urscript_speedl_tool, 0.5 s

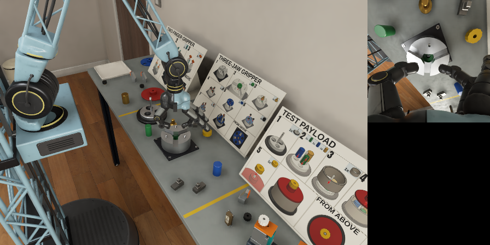R -28 687 866, 1 100 0, 100 -1 2, 44, tips 0 -35 158, 30 125 157, 0 33 160, -30 124 157. Camera 784, 0 61 79, 100 0 0

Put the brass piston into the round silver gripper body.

speedl(in_tool([0.000, 0.001, -0.006, 0.00, 0.00, 0.00]), a=5)
rq_move(167)
set_thumb([0.000, -0.014, 0.013])
set_index([0.000, 0.000, 0.000])
set_middle([0.000, 0.015, 0.015])
set_ring([0.000, 0.000, 0.000])
